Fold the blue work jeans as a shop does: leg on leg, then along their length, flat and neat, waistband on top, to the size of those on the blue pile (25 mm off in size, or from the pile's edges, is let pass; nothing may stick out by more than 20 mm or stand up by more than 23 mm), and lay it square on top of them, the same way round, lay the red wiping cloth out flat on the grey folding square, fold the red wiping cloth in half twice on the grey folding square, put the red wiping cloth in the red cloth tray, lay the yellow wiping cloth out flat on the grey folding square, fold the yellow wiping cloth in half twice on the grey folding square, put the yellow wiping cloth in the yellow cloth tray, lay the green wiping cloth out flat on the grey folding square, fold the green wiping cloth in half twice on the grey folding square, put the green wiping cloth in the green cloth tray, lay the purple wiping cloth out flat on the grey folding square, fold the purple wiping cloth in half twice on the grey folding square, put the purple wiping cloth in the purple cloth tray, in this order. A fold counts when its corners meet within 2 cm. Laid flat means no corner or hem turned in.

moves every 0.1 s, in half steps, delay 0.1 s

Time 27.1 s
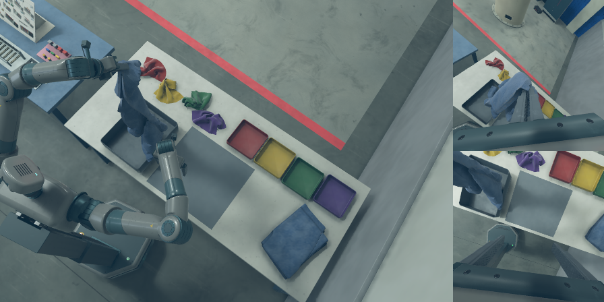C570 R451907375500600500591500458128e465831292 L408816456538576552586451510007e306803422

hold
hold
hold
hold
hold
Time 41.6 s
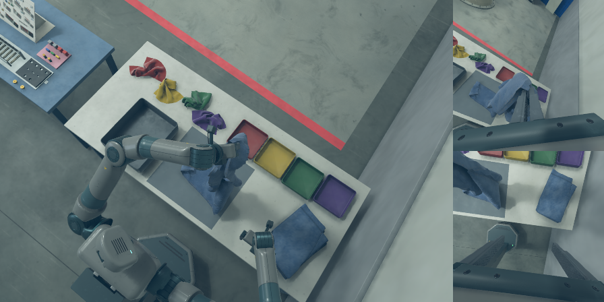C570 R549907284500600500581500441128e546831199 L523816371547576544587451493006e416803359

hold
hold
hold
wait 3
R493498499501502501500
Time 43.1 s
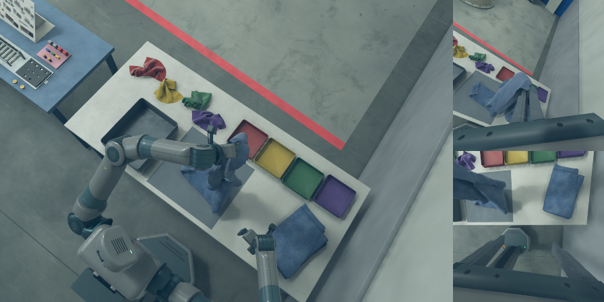C570 R544909287490599509568514428128e546833196 L523816371547576544587451493006e416803359

R448502542519560542500e502526477
R447498546520566546500e502530474
R447492552519572553500
R449484559518576560500e503538470
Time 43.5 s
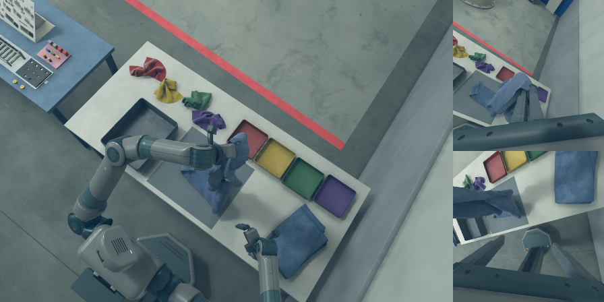C570 R536910293475594524539533414128e546836193 L523816371547576544587451493006e416803359

R453478563517582567500
R462470568515586573500e504542471
R473464571511590580500
R486458571508592589500
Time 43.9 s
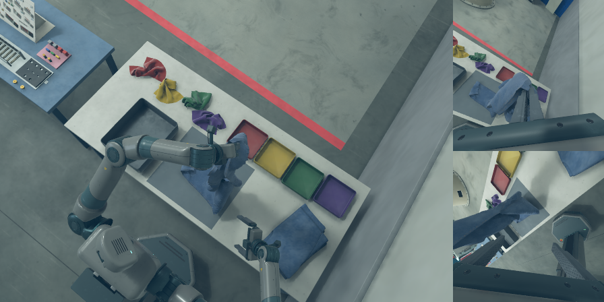C570 R529908303461579547486546412128e546843187 L523816371547576544587451493006e416803359

R500456571507592596500
R513454569506592603500
R530456565502592610500
R545462560500592616500
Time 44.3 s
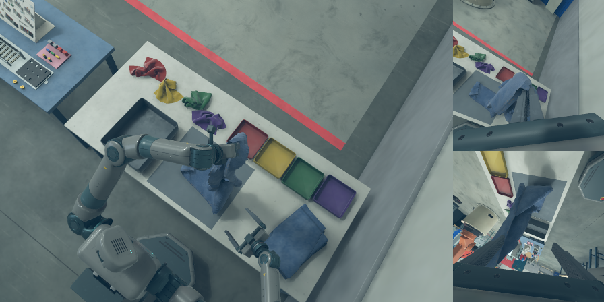C570 R529901314457556571428527436128e547850183 L523816371547576544587451493006e416803359

R562470554497592622500e505564483
R574484546496590626500
R585500537496588629500
R592518527496584632500
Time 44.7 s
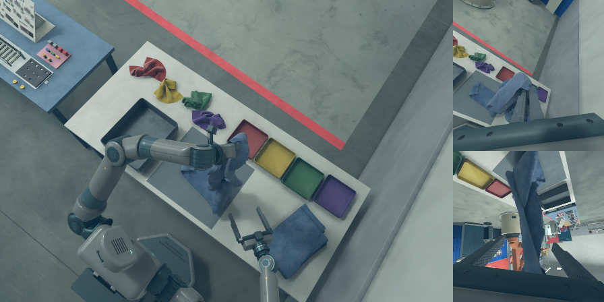C570 R538896324470532590407470479128e547859180 L523816371547576544587451493006e416803359

R596540517496582635500
R594560510495580636500
R588580502493580635500e513572504
R578598492492578631500
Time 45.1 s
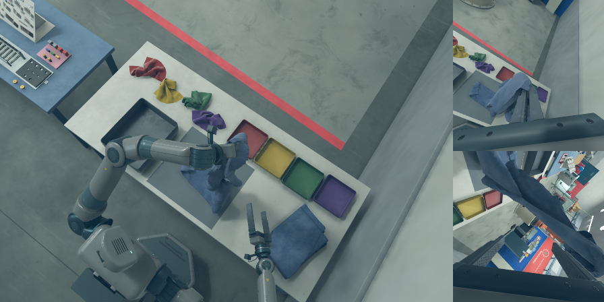C570 R553901328494520598451414515128e548870178 L523816371547576544587451493006e416803359

R564614483492576628500
R550626475491576622500
R535636467490574618500
R519642461488574611500
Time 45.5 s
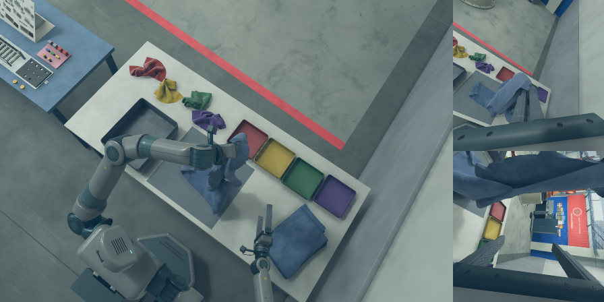C570 R565918326518529594526406524128e550879180 L523816371547576544587451493006e415802360

R504646455486572607500
R488644451483570598500
R476640449482566591500e511550524
R465632446480564582500
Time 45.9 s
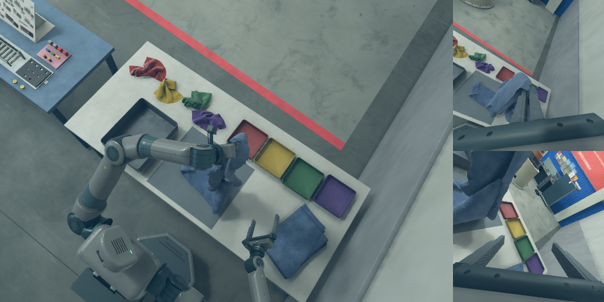C570 R568940320530549582580440506128e551887182 L523816371547576544587451493006e415802360

R456622444478560575500
R448614442478558569500e510536528
R445600442477552560500
R445588444478548551500
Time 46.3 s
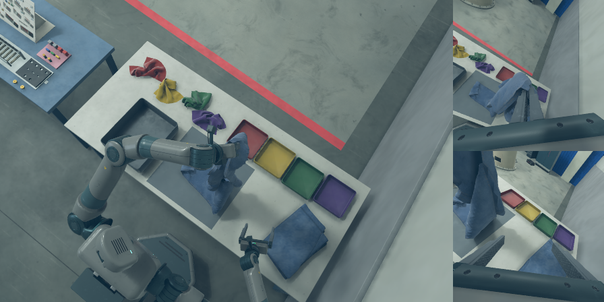C570 R563960312529569566596478481128e553893185 L523816371547576544587451493006e416803359

R447576449477544544500e510528525
R450564451478538536500
R454552455480532531500
R460542461483528525500
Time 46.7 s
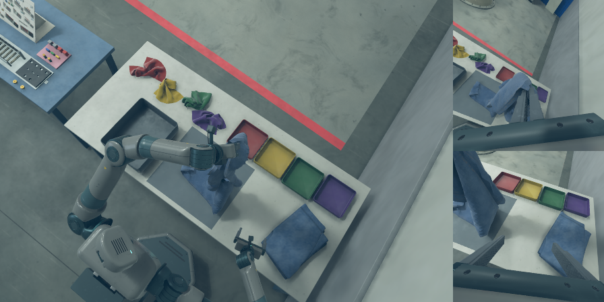C570 R555974304524583551591500458128e554897189 L523816371547576544587451493006e416803359

R466534466485522519500
R472524474489518515500
R478516483491512510500
Re506502511
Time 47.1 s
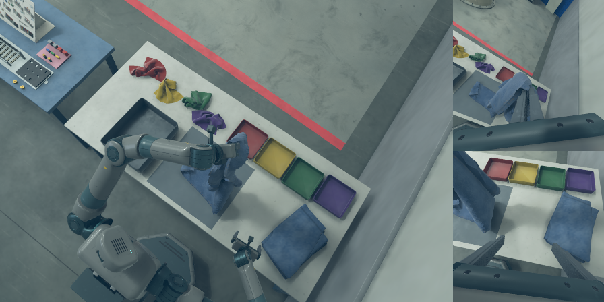C570 R549980298519589541584507446128e554900190 L523816371547576544587451493006e416803359

hold
hold
R497498497500500500500
hold
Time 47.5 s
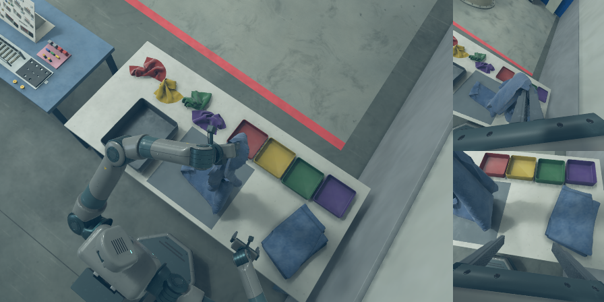C570 R548981297518591538582507443128e555900192 L523816371547576544587451493006e416803359

hold
hold
hold
hold
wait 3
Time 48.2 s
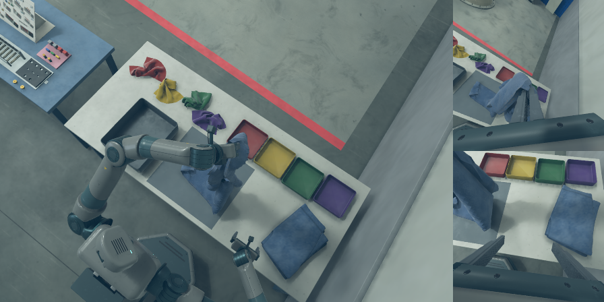C570 R548981297518591538582507443128e555900191 L523816371547576544587451493006e416803359

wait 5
R487504505501500499500
R477516514
R456532530504500496500
R438546547505500494500
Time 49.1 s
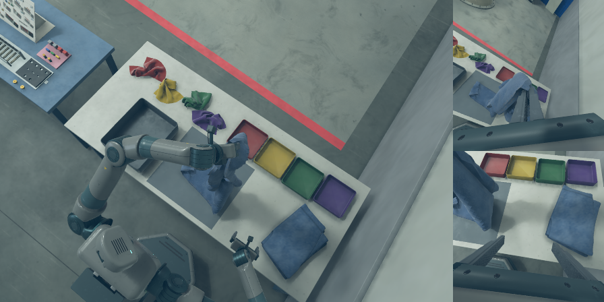C570 R547982298518590539582507444128e555901192 L523816371547576544587451493006e416803359

R416558562510500492500
R401564572511502491500
R390564581512502490500
R385560585514502488500
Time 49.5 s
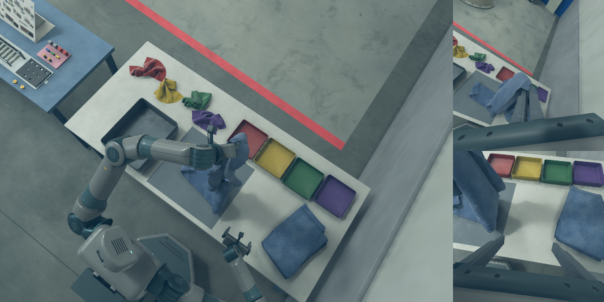C570 R537991306521588542582507444128e555916202 L523816371547576544587451493006e416803359

R386546586514502488500
R391530584515502487500e444632600
R396512581518504486500
R397496580520506483500
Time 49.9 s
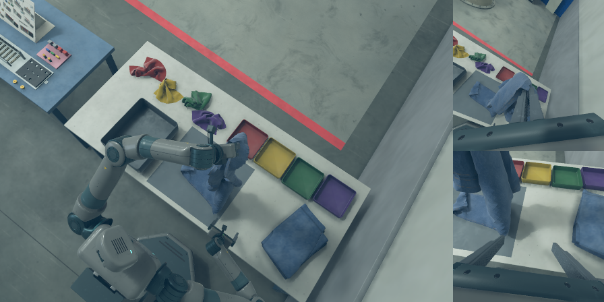C570 R520999320527584547582505443128e548939217 L523816371547576544587451493006e416803359

R399486578523510481500e418612601
R400478580529512477500
R400474580530514476500
R402470578531516475500e388594599
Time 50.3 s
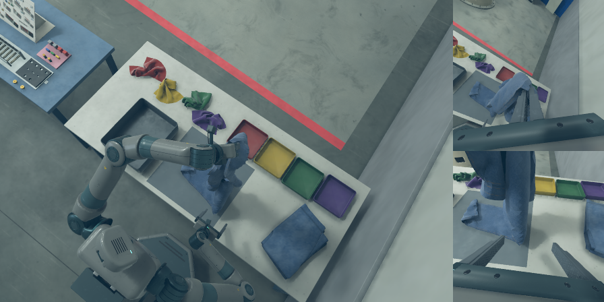C570 R505999332537575555580504441128e536957233 L523816371547576544587451493006e416803359

R408468574533516473500
R417464570533516473483
R431456575533516470500e383564578
R443446583530518468468e370562571
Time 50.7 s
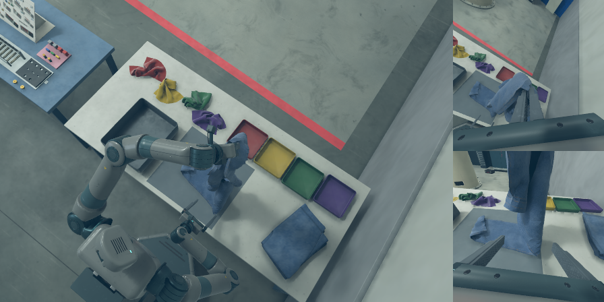C570 R491995344551559563576504435128e519971248 L523816371547576544587451493006e416803359

R458436594530520465500e357558565
R470428598527522465484e354548559
R481434589523520469500
R489446571517516475500
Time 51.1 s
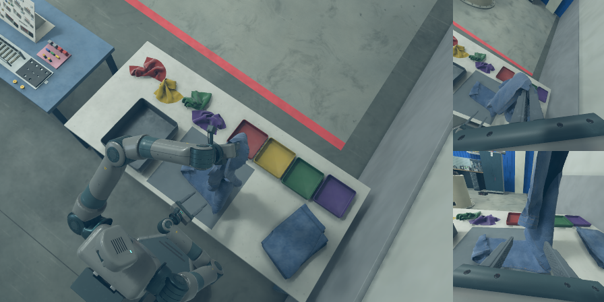C570 R484986359566538564569502428080e498980258 L523816371547576544587451493006e416803359

R495466544
hold
R499492507504500496500
hold
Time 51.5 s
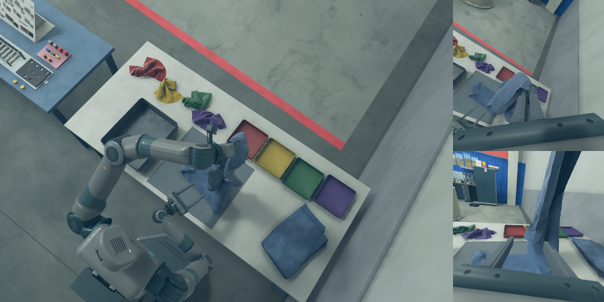C570 R483979368574527561564500423080e488982266 L522816372547576544587450493006e416803359

hold
R499498499500500500500
hold
R499498499
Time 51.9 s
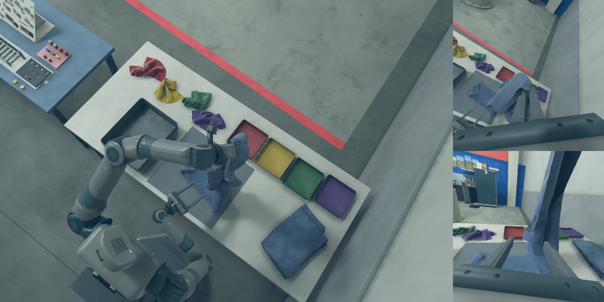C570 R483979368574525562564500423080e488982266 L523816371547576544587451493006e416803359

hold
hold
hold
hold
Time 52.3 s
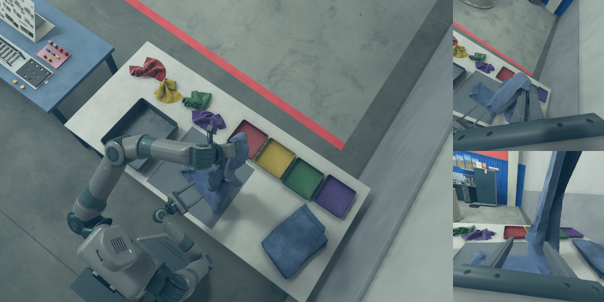C570 R483979368574526562564500423080e488982266 L522816372547576544587451493006e416803359

hold
hold
hold
hold
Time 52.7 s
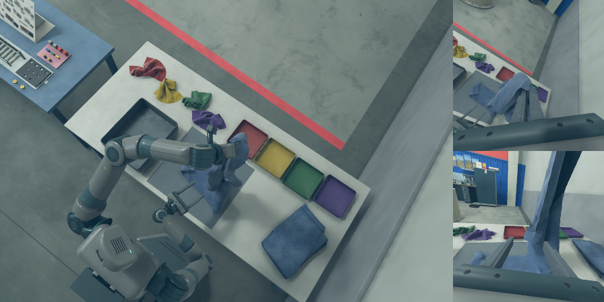C570 R483979368574526562564500423080e488982266 L522816371547576544587451493006e416803359

hold
hold
hold
hold
hold
